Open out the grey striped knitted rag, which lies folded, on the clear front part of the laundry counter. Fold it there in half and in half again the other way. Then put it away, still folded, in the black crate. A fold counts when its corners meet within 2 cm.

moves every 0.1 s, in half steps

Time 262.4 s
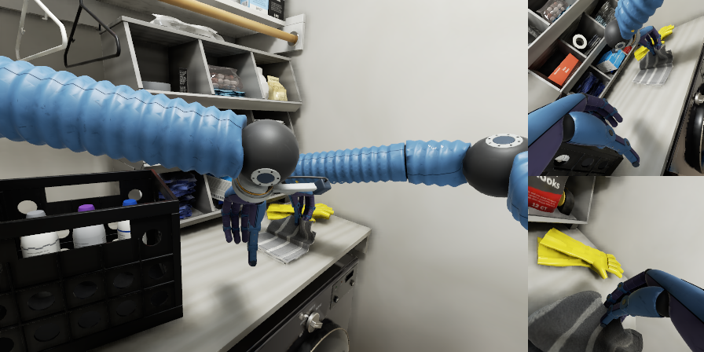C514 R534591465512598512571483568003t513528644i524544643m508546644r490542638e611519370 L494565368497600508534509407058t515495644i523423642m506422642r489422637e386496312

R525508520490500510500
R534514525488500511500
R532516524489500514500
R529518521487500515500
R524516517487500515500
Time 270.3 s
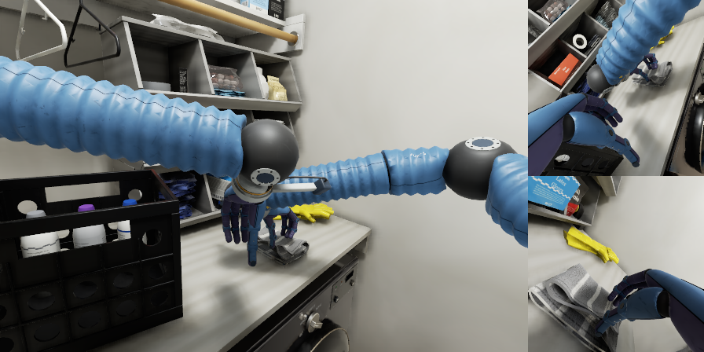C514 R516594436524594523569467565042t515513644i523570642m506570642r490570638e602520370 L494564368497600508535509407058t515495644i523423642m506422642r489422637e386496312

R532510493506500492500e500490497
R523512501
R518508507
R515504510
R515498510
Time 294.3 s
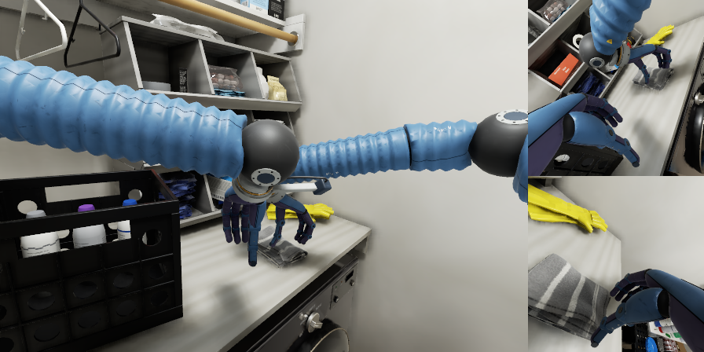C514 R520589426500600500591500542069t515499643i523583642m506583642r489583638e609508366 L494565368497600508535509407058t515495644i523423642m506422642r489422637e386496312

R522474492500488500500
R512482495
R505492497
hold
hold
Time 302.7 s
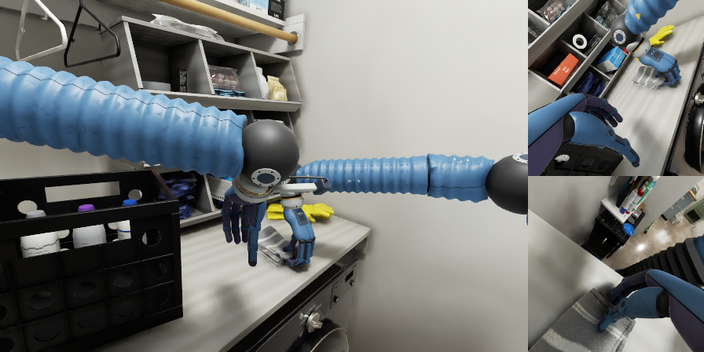C514 R524602429478593529556537426028t515519644i523562643m506562642r489559638e625528370 L494565368497600508535509407058t515495644i523423642m506422642r489422637e385496311

R500500500514500509500t500505500i500494500m500495500r500494499
R500500500515500510500t500505500i500494500m500495500r500494499
R500500500511500509500t500505500i500493499m500495500r500494500
R501498498506500508500t501500500i500493499m500495500r500495500
Ri499493499m500494500r500495500
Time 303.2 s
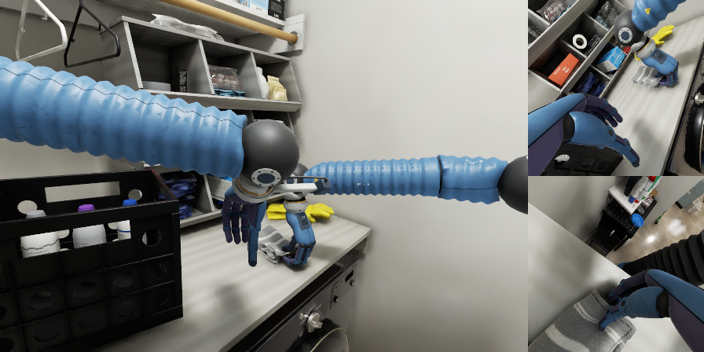C514 R524602430471588538553548430019t514521644i524555643m506555643r489551638e630528369 L494565368497600508535509407058t515495644i523423642m506422642r489422637e385496311

R501498498502500501500i499493499m500494499r500494500
Rt500501500i499493499m500494499r500495500
Rt500501500i500494499m500494499r500494500
Rt500501500i500493499m500495500
Rt501500500i500493499m500495500
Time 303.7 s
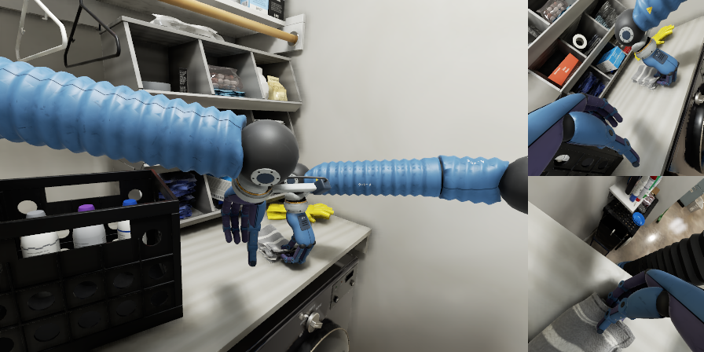C514 R523602430471587538553548430016t514517644i524548643m506547642r489543638e630528369 L494565368497600508535509407058t515495644i523423642m506422642r489422637e385496311

Ri499493499m500494499
Rt501510501i498496498m500497498
Rt501526500i496490494m499494496
Rt502542497i495484490m499491494
Rt503544496i495482490m499490494
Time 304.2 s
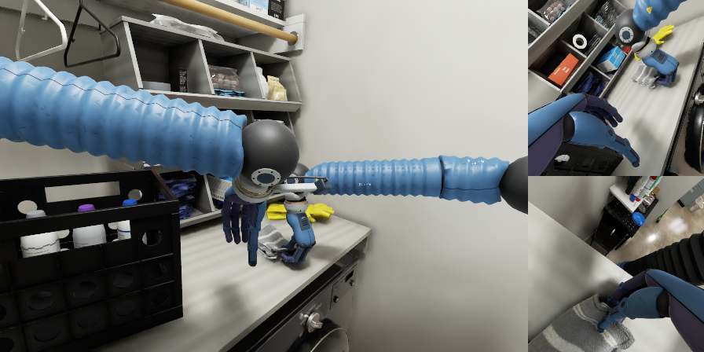C514 R523602430471587539553549430009t514520645i522543641m506544642r489542638e630528369 L494565368497600508535509407058t515495644i523423642m506422642r489422637e385496311

Rt503542495i496482490
Rt504542495
Rm499489494
hold
R503494497
R503482497
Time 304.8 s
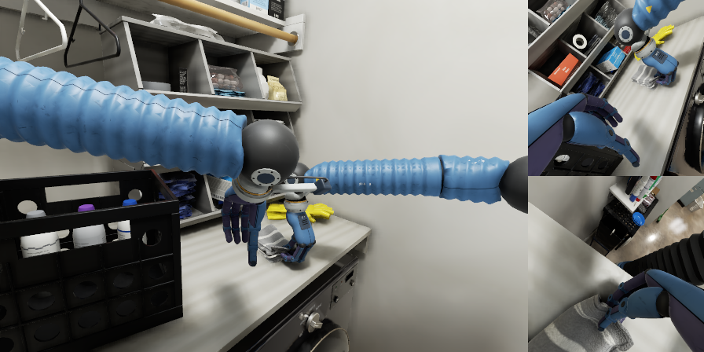C514 R523602430471587539553549430008t514522645i522543641m506545642r489542638e630528369 L494565368497600508535509407058t515495644i523423642m506422642r489422637e385496312

R504472498
R504468498
R503472497
R503482497
hold
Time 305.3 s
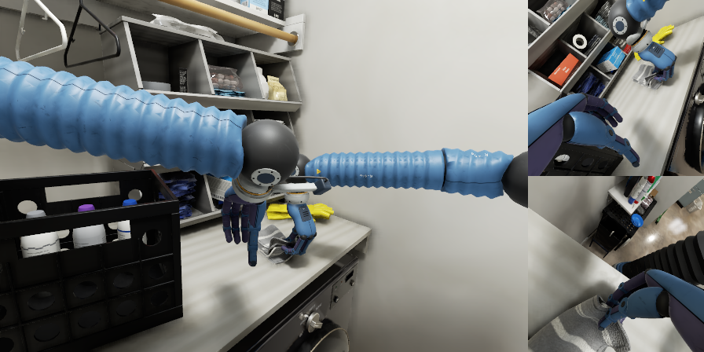C514 R524596430471588538553548430007t514522646i522544642m506545642r489542638e631525369 L494565368497600508535509407058t515495644i523423642m506422642r489422637e385496311

hold
hold
R514506483
R527514468e525500495
R539512459
R540506458
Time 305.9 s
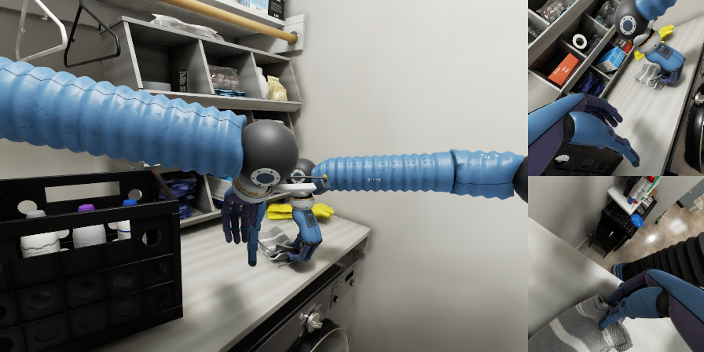C514 R528599425471588539553548430007t514522646i522544642m506545642r489542638e636524367 L494565368497600508535509407058t515495644i523423642m506422642r489422637e385496312

R540502455
R540500455
R541498456
R540498455
R541498453
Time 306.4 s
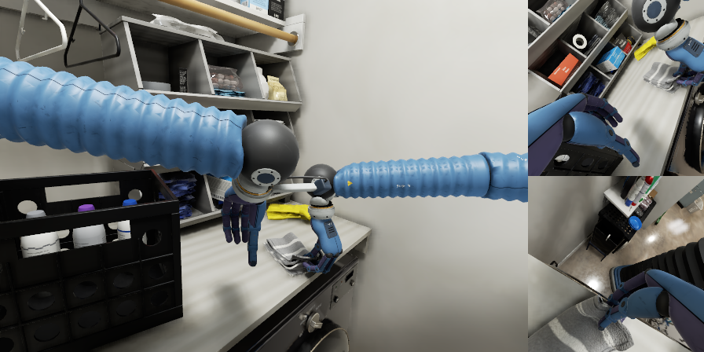C514 R538600414471587539553549430007t514522646i522544642m506545642r489542638e649523363 L494565368497600508535509407058t515495644i523423642m506422642r489422637e385496311

R540498455
R535498464
R527498473
R514498483
hold
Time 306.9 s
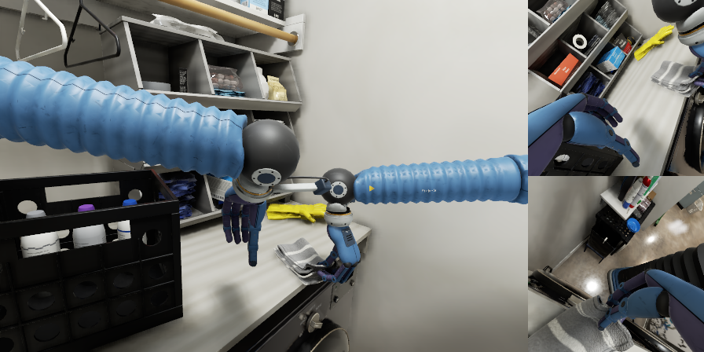C514 R545600406471587539553549430007t514522646i522544642m506545642r489542638e657523359 L494565368497600508535509407058t515495644i523423642m506422642r489422637e385496311

hold
hold
hold
R501496498498500499500t503536495i497485491m500493495r500503500
R500496500497502497500t502515500i500504498m500509499r500510500
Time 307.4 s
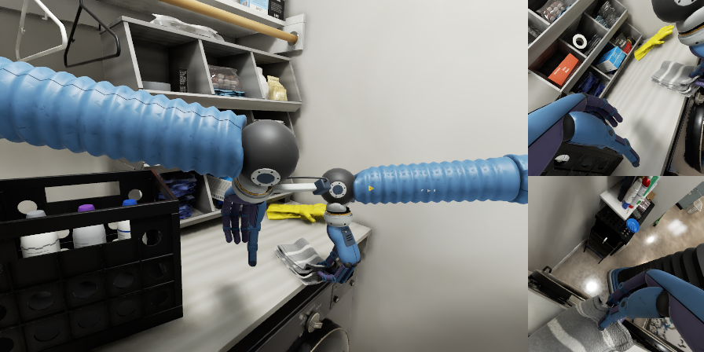C514 R545600406471588538553548430007t515522645i524544642m506545642r489542638e657523359 L494565368497600508535509407058t515495644i523423642m506422642r489422637e385496311

R500498497t500491499i501521500m500521500r500530501
R502500494497502497500t500482499i497525501m500524500r500532500
R505500494497502497500t500476497i498528500m500520500
R507498495497502497500t500488498i498516500m500513500
R505498494498502499500t500497499i499507500m500506500
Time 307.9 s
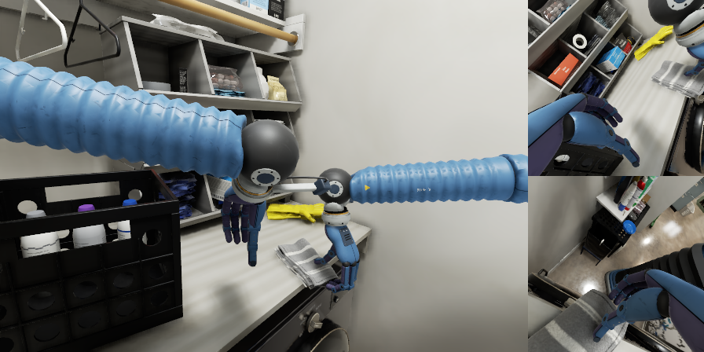C514 R546600405474590536553544428056t515505643i523577642m506575642r489577638e656523360 L494565368497600508535509407058t515495644i523423642m506422642r489422637e385496311

R504498493500502500500
R504500493502504501500
R506500492503504503500i500499500
R506502492506502505500
R505502494509502508500e516500493
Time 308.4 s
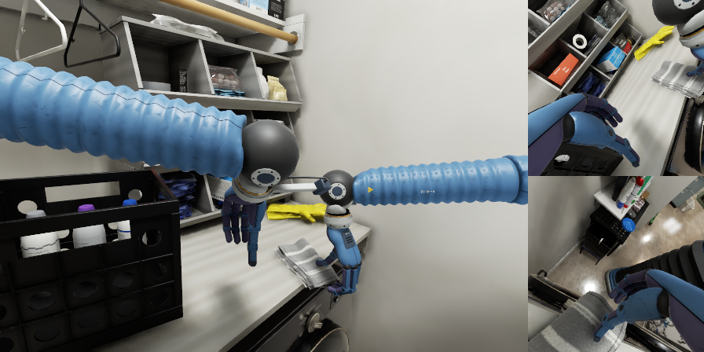C514 R546601404474589538551546427056t515506644i523577642m506577642r489578638e658523359 L494565368497600508535509407058t515495644i523423642m506422642r489422637e385496311

R505504494514502509500
R504502495515502510500
R503502497514502509500
R501500498509502508500
hold
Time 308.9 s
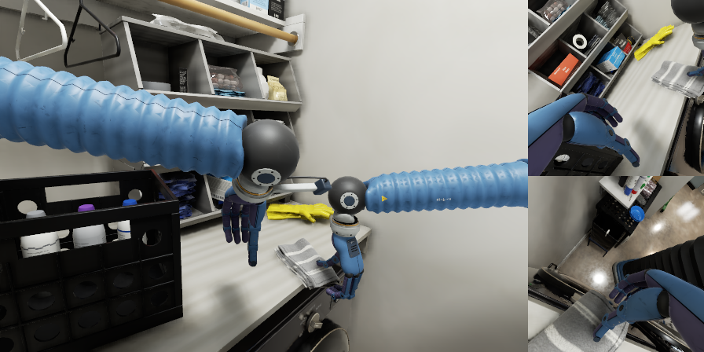C514 R546602404468581549545558432056t515506644i523577642m506577642r489578638e662523357 L494565368497600508535509407058t515495644i523423642m506422642r489422637e385496311

R501498498502500501500
hold
hold
hold
R501490496486498491500t500496500i500503500m500503500r500503500
R497482495476496483500t500493499i500507500m500507500r500507500
